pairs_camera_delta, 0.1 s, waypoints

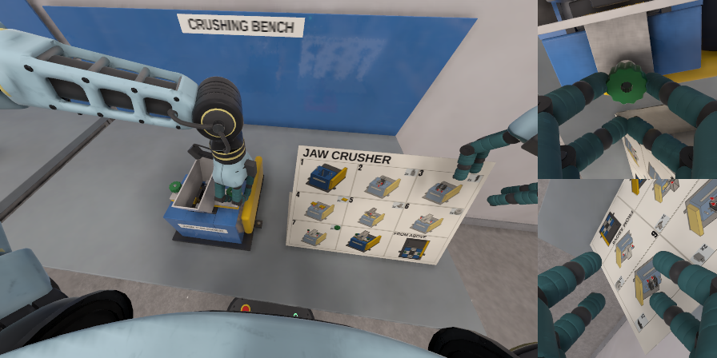R 355 4 292, 1 61 79, -42 -72 55, 36, tips 19 -26 131, 19 26 131, -19 26 131, -19 -26 131. L -71 34 432, 0 60 80, 33 -75 57, 21, tips 19 18 131, 19 -20 131, -19 -5 127, -19 6 126. Camera 549, 0 -61 -80

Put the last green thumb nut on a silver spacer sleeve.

R: position x=-1 y=+0 z=+0 rotation rx=+0.0 ry=+0.1 rz=-0.1 grip=+1 thumb thumb_x=+0 thumb_y=+0 thumb_z=+1 index index_x=+0 index_y=+0 index_z=+0 middle middle_x=+0 middle_y=+0 middle_z=+0 ring ring_x=+0 ring_y=+1 ring_z=+0 | L: position x=-4 y=+6 z=-5 rotation rx=-0.1 ry=+15.7 rz=+20.8 grip=-15 thumb thumb_x=+0 thumb_y=-15 thumb_z=-5 index index_x=+0 index_y=+25 index_z=-10 middle middle_x=+0 middle_y=+9 middle_z=-5 ring ring_x=+0 ring_y=-9 ring_z=-4
